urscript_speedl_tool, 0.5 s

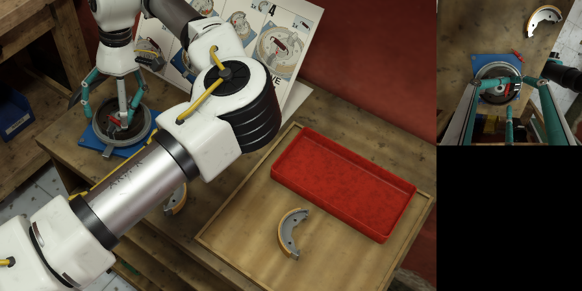R -197 794 643, -6 98 -16, -74 -15 -66, 48, tips 0 -2 198, 4 4 198, -71 41 200. Base. Camera 858, 0 81 59, 100 0 0

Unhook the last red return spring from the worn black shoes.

speedl(in_tool([0.000, 0.000, 0.000, 0.00, 0.00, 0.00]), a=5)
rq_move(187)
set_thumb([0.000, -0.004, 0.001])
set_index([-0.005, -0.004, -0.003])
set_middle([0.000, 0.000, 0.000])
set_base([0.000, 0.000, 0.000])
